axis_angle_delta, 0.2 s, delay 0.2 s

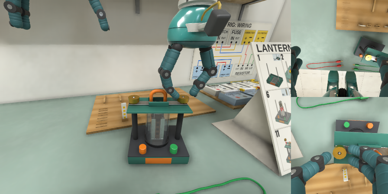R 405 -174 987, 0 0 -100, 18 98 0, 28, tips 0 -23 145, 12 22 146, -12 22 147. L 504 54 1122, 0 0 -100, 0 -100 0, 126, tips 0 75 145, 12 -74 147, -12 -74 147. Base. Head -16 24. Camera 197 -25 1078, 88 -25 -41, -27 -96 0

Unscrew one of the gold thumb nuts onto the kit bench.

right position: -0.1 0.0 -0.2; rotation: 0.00 0.00 -1.00 55.7; gripper: 2.8; thumb: 0.0 0.0 0.0; index: 0.0 0.0 0.0; middle: 0.0 0.0 0.0
left position: 0.0 0.0 -0.1
head: 0.1 0.0
